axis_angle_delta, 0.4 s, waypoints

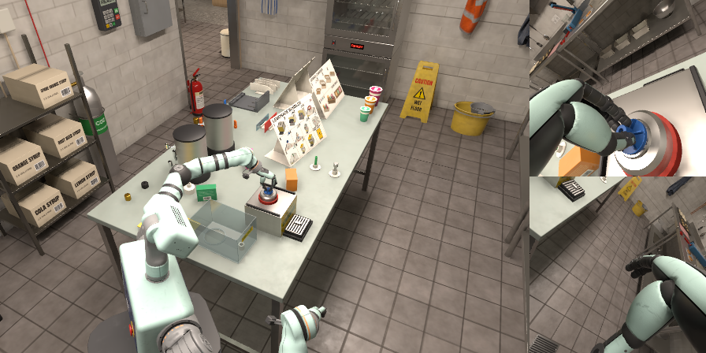R 383 -311 324, -1 0 -100, 87 50 -1, 81, tips 13 -25 95, 18 104 95, 3 105 97. L 617 436 197, 3 -5 -100, -93 37 -4, 9, tips 12 -27 104, 18 -47 106, 3 -51 106. Base. Camera 30 -777 1314, 33 72 -61, 91 -42 0

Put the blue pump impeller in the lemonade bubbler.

right thumb: 0.1 0.0 -0.1; index: 0.0 0.0 0.0; middle: 0.0 0.0 0.0
left gripper: 1.8; thumb: 0.0 0.6 0.0; index: 0.0 -0.9 0.0; middle: 0.0 -0.7 0.0
base: 0.0 0.0 0.0
